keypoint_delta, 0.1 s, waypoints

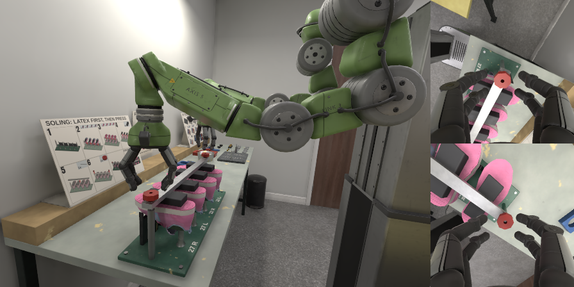R -39 182 905, -1 100 0, -42 0 91, 49, tips 18 -33 146, 18 32 146, -18 31 146, -18 -32 146. L -148 190 457, 0 100 0, -99 0 -15, 53, tips 18 35 146, 18 -34 146, -18 -33 146, -18 32 146. Base. Camera 1219, 1 18 98, 100 -5 0

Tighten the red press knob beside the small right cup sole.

R480494429530499530477500470t500502500i500499501m500501500r500501500 L514492417511501462490499541t500503501i500496500m500495500r500506500 B500500500
